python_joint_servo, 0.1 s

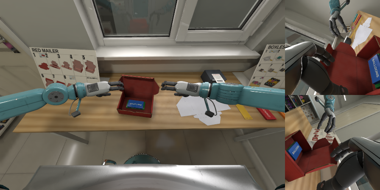R joints 95 70 -113 125 13 2 35, 457 -140 926, 49 37 -79, 11 87 48, 70, tips 15 4 124, 21 89 125, 4 89 125. L joints 66 71 -80 125 93 -10 -50, 460 140 923, 50 -36 -79, -12 87 -48, 70, tips 15 -4 124, 21 -89 126, 4 -89 125. Torso joints 263. Base. Head 0 54. Camera 159 0 1307, 58 0 -81, 0 -100 0
right.servo_j([1.667, 1.221, -1.973, 2.187, 0.228, 0.034, 0.604])
right.gripper.move(0.070)
right.move_thumb(0.015, 0.004, 0.124)
right.move_index(0.021, 0.089, 0.125)
right.move_middle(0.004, 0.089, 0.125)
left.servo_j([1.158, 1.234, -1.396, 2.185, 1.624, -0.170, -0.874])
left.gripper.move(0.070)
left.move_thumb(0.015, -0.004, 0.124)
left.move_index(0.021, -0.089, 0.126)
left.move_middle(0.004, -0.089, 0.125)
torso.move(0.263)
base.move(0.000, 0.000, 0.000)
head.move(-0.002, 0.948)

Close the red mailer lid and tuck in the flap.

right.servo_j([1.899, 1.146, -2.167, 2.099, 0.315, 0.152, 0.762])
right.gripper.move(0.069)
right.move_thumb(0.015, 0.005, 0.124)
right.move_middle(0.004, 0.088, 0.125)
left.servo_j([1.162, 1.188, -1.295, 2.099, 1.959, -0.294, -1.013])
left.move_thumb(0.015, -0.005, 0.124)
left.move_middle(0.005, -0.089, 0.125)
